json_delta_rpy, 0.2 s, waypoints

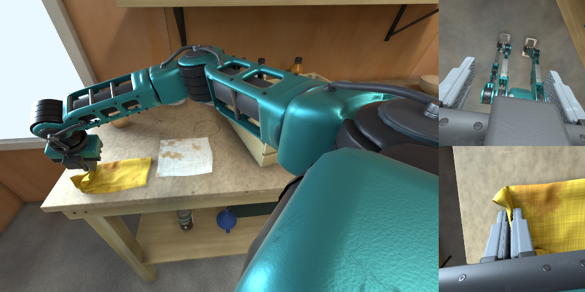R 600 -113 46, 38 -7 -92, -59 -79 -18, 7. L 355 107 245, 0 0 -100, 0 -100 0, 94. Camera 93 -65 439, 47 -58 -67, -77 -64 0

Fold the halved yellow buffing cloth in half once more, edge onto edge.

{"right": {"position": {"x": -22.6, "y": -26.7, "z": -2.5}, "rotation": {"roll": 7.6, "pitch": -3.2, "yaw": 2.3}, "grip": 0.08}, "left": {"position": {"x": 0.0, "y": 0.2, "z": 0.0}}}
